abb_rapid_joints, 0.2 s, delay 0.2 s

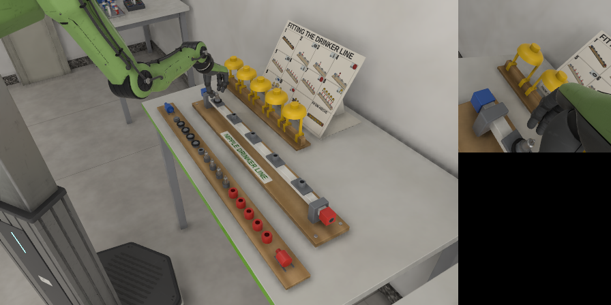R joints 14 8 73 -51 13, 564 -239 120, 0 0 -100, 98 -21 0, 35, tips 15 22 124, 24 72 125, 7 72 125, -10 41 66. Torso joints 937. Base. Camera -457 -821 786, 68 37 -63, 43 -90 -7
MoveAbsJ [13.6,7.9,73.1,-50.5,12.9], vmax, fine, tool0;
g_MoveTo 34.5;
Set_thumb [15.3,22.2,124.2];
Set_index [24.1,71.7,125.3];
Set_middle [6.5,71.7,125.2];
Set_ring [-9.9,40.5,66.0];
Set_torso [936.7];
Set_base [0.0,0.0,0.0];

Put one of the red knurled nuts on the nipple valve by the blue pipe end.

MoveAbsJ [6.8,11.2,87.5,-59.2,18.8], vmax, fine, tool0;
g_MoveTo 34.8;
Set_thumb [15.5,22.3,124.2];
Set_index [24.0,71.0,125.3];
Set_middle [6.6,72.0,125.0];
Set_ring [-9.8,40.5,65.7];
